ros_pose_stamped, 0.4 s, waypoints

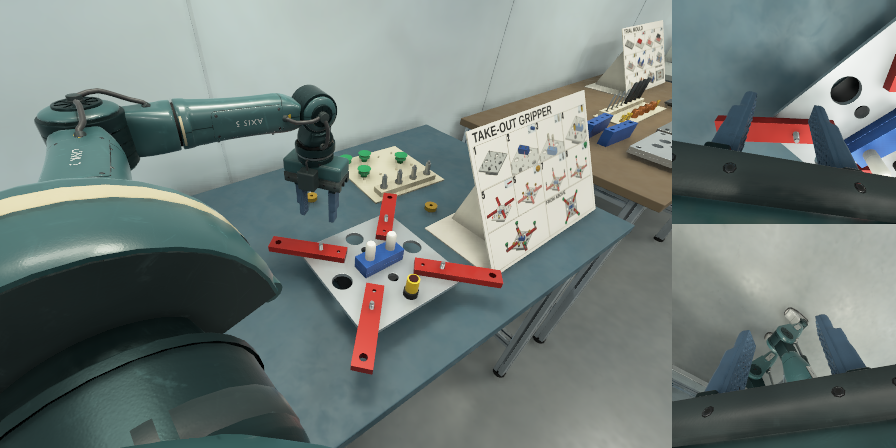R 309 -421 167, 0 0 -100, -68 -73 0, 60. L 394 488 118, 0 0 -100, 46 -89 0, 52. Base. Head 50 40. Camera 84 65 524, 49 59 -64, 76 -64 0
right_pose: {position: {x: 0.3095, y: -0.4209, z: 0.1669}, orientation: {x: 0.931, y: -0.365, z: 0.002, w: 0.000}}
right_gripper: {position: 0.0604}
left_pose: {position: {x: 0.3938, y: 0.4881, z: 0.1177}, orientation: {x: 0.972, y: 0.236, z: 0.002, w: 0.001}}
left_gripper: {position: 0.0523}
base: {forward: 0.0000, left: 0.0000, turn_left: 0.000}
head: {pan: 0.871, tilt: 0.699}

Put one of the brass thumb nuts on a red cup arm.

left_pose: {position: {x: 0.3248, y: 0.5743, z: 0.0854}, orientation: {x: 0.867, y: 0.498, z: 0.000, w: -0.001}}
base: {forward: 0.0002, left: 0.0000, turn_left: 0.000}
